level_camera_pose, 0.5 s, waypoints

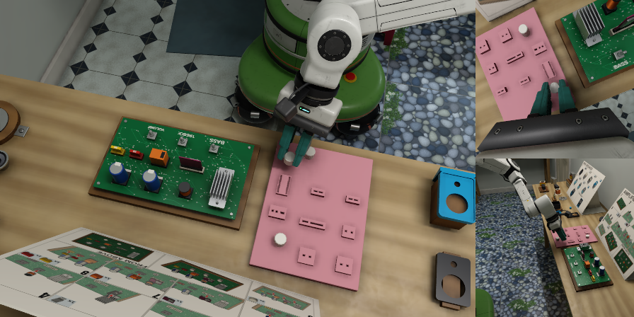R 90 666 358, -20 91 -37, -88 0 48, 19. Camera 1499, -1 89 46, 100 1 0
R522667340480591463412500548019

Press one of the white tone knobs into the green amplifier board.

R499659345483591461408500539000
